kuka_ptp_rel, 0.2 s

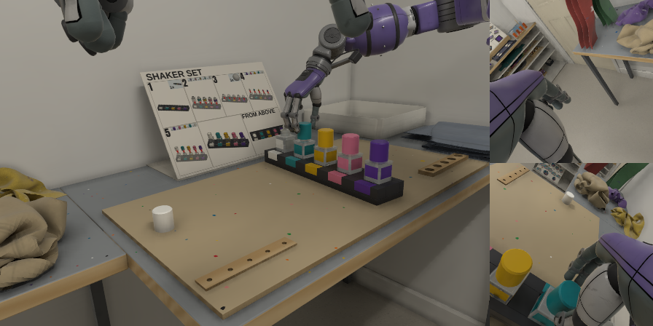R joints 118 91 -104 98 -64 50 131, 435 -415 121, 1 0 -100, 72 69 1, 42, tips 15 19 124, 24 76 125, 6 76 125, -10 42 58. L joints 104 77 -45 127 73 -103 60, 430 330 331, 0 1 -100, -94 -34 0, 96, tips 15 12 123, 21 -106 124, 4 -106 125, -13 -107 122. Torso joints 436. Base. Camera 388 512 318, 20 -93 -30, -98 -20 -5

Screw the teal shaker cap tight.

R: GRIP(45.3)
R: SET_ring({ring_x 0.1, ring_y -0.5, ring_z 2.9})
